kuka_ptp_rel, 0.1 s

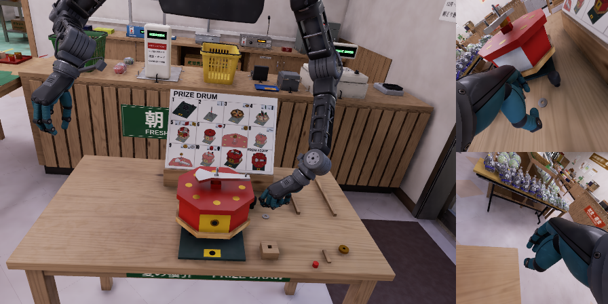R joints -24 50 -8 129 7 -70 62, 386 -342 1142, 0 0 -100, 92 -38 0, 22, tips 15 29 124, 24 66 126, 7 65 125, -10 41 66. L joints -19 33 -17 73 87 -45 -97, 229 290 852, -8 -7 -99, -41 91 -3, 25, tips 16 -19 107, 16 -74 108, 6 -43 74, -10 -40 66. Torso joints 698. Base. Camera 1110 122 1516, -88 -1 -47, -7 99 10

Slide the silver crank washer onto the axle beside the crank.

R: PTP_REL {A1 0.04, A2 -0.03, A3 -0.05, A4 -0.01, A5 -0.03, A6 -0.01, A7 0.00}
L: PTP_REL {A1 -0.25, A2 -1.35, A3 0.24, A4 -0.92, A5 -0.66, A6 2.33, A7 2.24}
L: GRIP(21.8)
L: SET_thumb({thumb_x 0.1, thumb_y -4.5, thumb_z -1.0})
L: SET_index({index_x 0.3, index_y 3.5, index_z -0.5})
L: SET_middle({middle_x 0.3, middle_y -0.4, middle_z -1.9})
L: SET_ring({ring_x 0.0, ring_y 0.2, ring_z -2.2})
